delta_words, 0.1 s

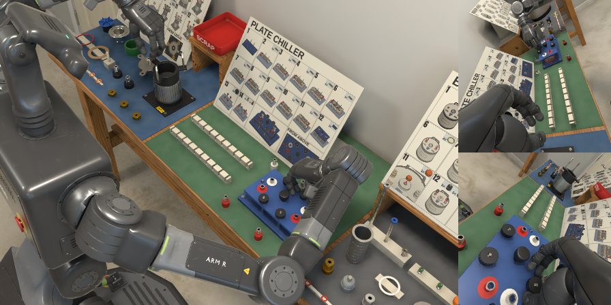R 183 1028 776, 0 100 0, -65 0 76, 30, tips 12 22 125, 24 68 125, 6 67 125, -10 40 66, -22 40 59. L -216 838 1110, 0 100 0, -87 0 49, 14, tips 15 -32 124, 24 -61 126, 6 -61 125, -10 -40 66, -21 -39 59. Base. Camera 1103, 0 75 67, 100 0 0

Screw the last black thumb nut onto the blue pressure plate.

R right 9 up 1 tipaway 0 close 2t505503500i501500500m501502501r500500500l500500500 L left 1t500500500i500500500m500501500r500500500l500500500 B500500500
